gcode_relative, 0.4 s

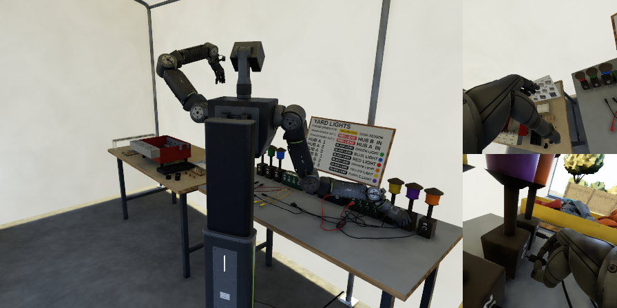R 264 -704 861, 34 -36 -87, -51 -85 15, 2, tips 14 27 91, 16 46 92, 6 38 53, -8 36 47, -18 35 43. L 480 305 1465, 0 0 -100, -100 0 0, 81, tips 13 10 103, 18 -89 104, 3 -90 105, -11 -90 102, -24 -88 86. Base. Camera -1211 -461 1570, 89 37 -28, 38 -92 0

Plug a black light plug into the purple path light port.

T1 G91 G1 X4.9 Y-1.9 Z0.8 A0.0 B0.0 C0.0 S0.1
